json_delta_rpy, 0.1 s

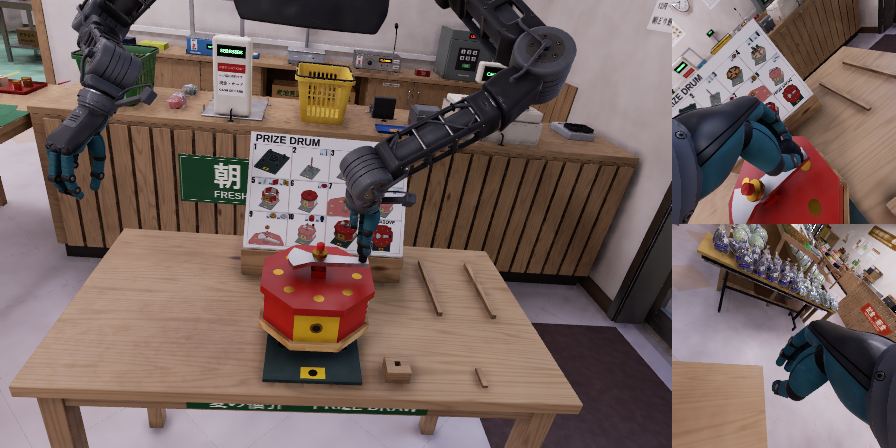R 387 -342 1142, 0 0 -100, 92 -38 0, 22, tips 15 29 124, 24 66 126, 7 65 125, -10 41 66. L 281 174 1036, 0 0 -100, 100 -6 0, 20, tips 23 -28 124, 23 -65 125, 6 -62 125, -10 -40 61. Base. Camera 1110 123 1516, -88 -1 -47, -7 99 10

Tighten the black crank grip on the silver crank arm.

{"left": {"grip": 0.06}}
